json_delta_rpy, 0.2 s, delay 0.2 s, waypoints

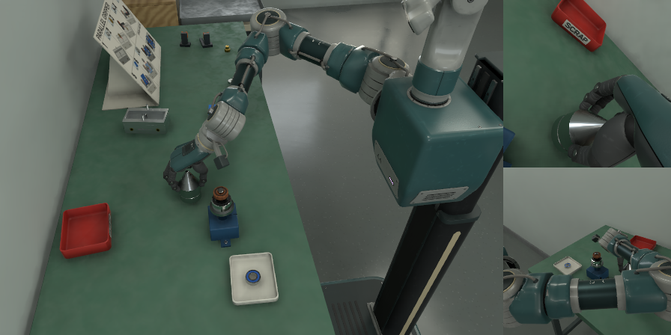R 545 -144 59, 0 -10 -100, 100 0 0, 47, tips 15 16 125, 24 76 126, 6 80 126, -10 43 56, -22 42 51. Base. Camera 474 609 821, -9 -72 -69, -99 13 -1

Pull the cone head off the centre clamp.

{"arm": {"position": {"x": 0.4, "y": -0.8, "z": 0.6}, "rotation": {"roll": 0.2, "pitch": -0.1, "yaw": 0.0}, "grip": 0.35, "thumb": {"thumb_x": 2.3, "thumb_y": 39.4, "thumb_z": -12.2}, "index": {"index_x": -2.4, "index_y": -18.6, "index_z": -4.1}, "middle": {"middle_x": -0.2, "middle_y": -22.9, "middle_z": -7.2}, "ring": {"ring_x": -0.2, "ring_y": -0.6, "ring_z": 0.2}, "little": {"little_x": 0.8, "little_y": -1.4, "little_z": 1.4}}, "base": {"forward": -0.1, "left": -0.1, "turn_left": 0.0}}
